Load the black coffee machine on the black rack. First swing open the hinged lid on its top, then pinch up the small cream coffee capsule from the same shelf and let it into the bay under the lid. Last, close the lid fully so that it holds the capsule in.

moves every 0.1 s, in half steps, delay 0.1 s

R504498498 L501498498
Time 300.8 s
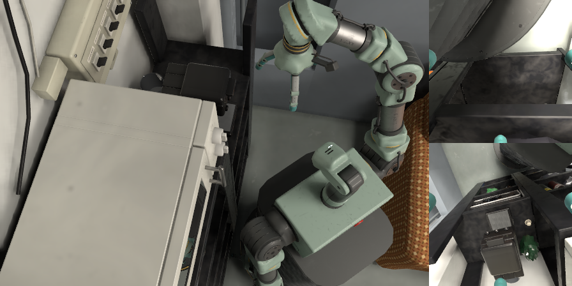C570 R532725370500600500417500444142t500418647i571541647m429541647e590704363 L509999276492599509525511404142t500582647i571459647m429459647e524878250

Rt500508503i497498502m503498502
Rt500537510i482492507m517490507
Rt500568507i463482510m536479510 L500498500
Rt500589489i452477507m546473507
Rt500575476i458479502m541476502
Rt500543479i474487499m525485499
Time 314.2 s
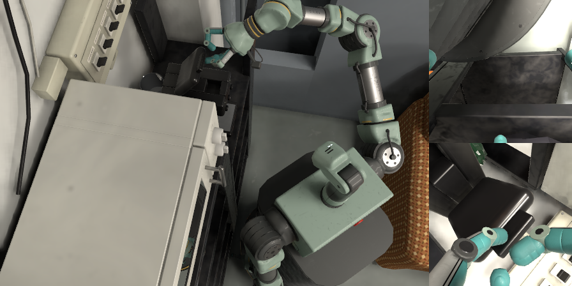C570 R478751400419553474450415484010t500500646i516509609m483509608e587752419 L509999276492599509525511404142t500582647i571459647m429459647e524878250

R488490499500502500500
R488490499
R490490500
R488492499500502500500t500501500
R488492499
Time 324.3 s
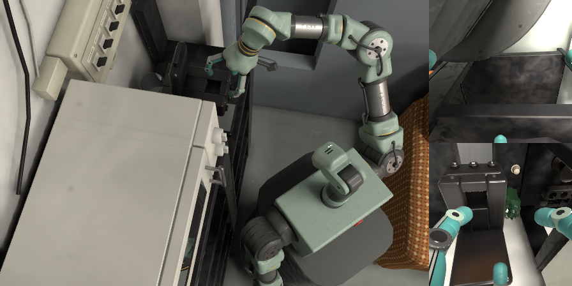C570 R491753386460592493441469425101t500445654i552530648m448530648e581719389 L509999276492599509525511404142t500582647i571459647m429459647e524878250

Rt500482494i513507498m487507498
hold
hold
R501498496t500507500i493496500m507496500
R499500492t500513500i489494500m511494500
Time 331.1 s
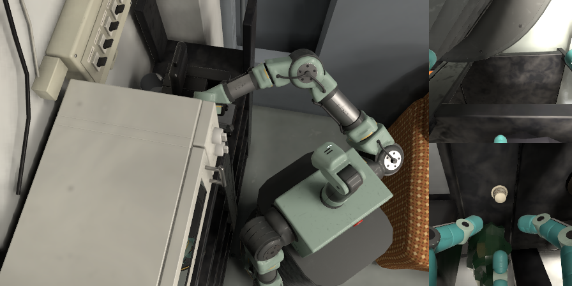C570 R464811364476597494437480425044t500470647i526515646m474515646e544741384 L509999275492599509525511404142t500582647i571459647m429459647e524878250

R493538500
R494538501
R496536499
R496534499503500500500
R497532498
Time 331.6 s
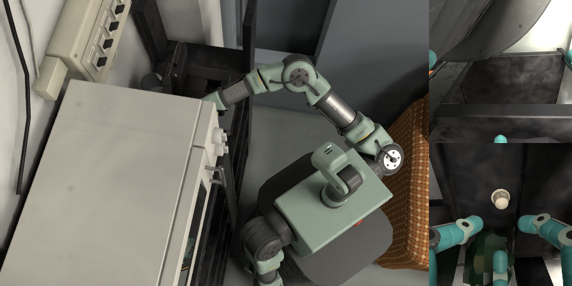C570 R461821364477597496436482425044t500470647i526515646m474515646e540745384 L509999275492599509525511404142t500582647i571459647m429459647e524878250

R497528498
R497526498
R498524499
R497524500501500498500
R497522500
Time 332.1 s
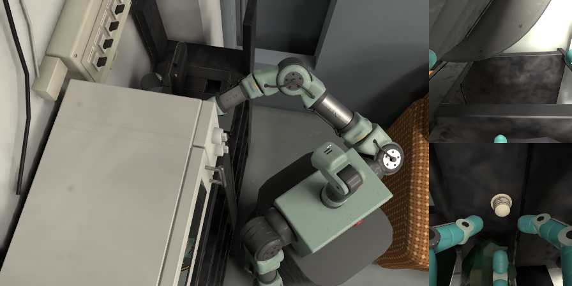C570 R460828363477597497436483425044t500470647i526515646m474515646e538749383 L509999275492599509525511404142t500582647i571459647m429459647e524878250

R497520500
R498516499
R501508498
hold
hold
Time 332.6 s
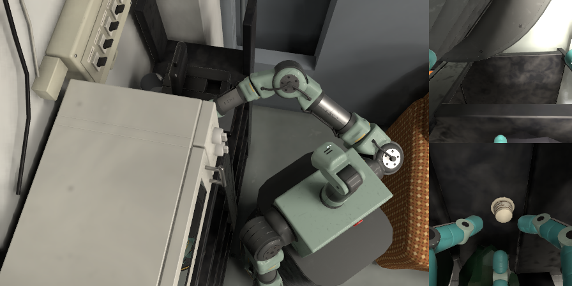C570 R459832364478598497436484425044t500470647i526515646m474515646e536752383 L509999276492599509525511404142t500582647i571459647m429459647e524878250

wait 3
R504496501
hold
hold
R503502500
R501508498
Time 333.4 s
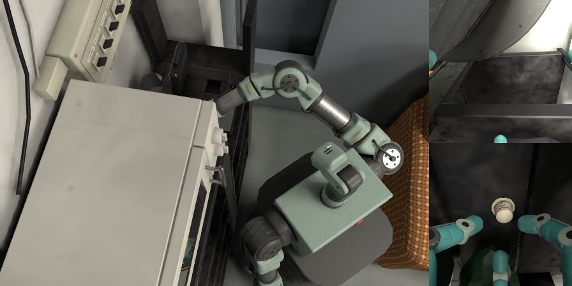C570 R459832364478598497436484425044t500470647i526515646m474515646e536752383 L509999276492599509525511404142t500582647i571459647m429459647e524878250

R500514497
R498518496501500498500
R498520496
R496522495
R498522496
